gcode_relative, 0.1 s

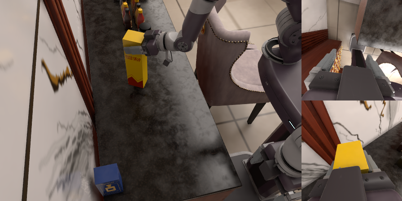R 551 -412 265, 80 -48 -34, -52 -86 0, 64. L 318 199 322, 0 0 -100, 0 -100 0, 94. Camera 631 308 914, -12 -56 -82, -98 22 0

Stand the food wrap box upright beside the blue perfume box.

T1 G91 G1 X8.5 Y13.1 Z1.7 A0.0 B0.1 C1.4 S58.0
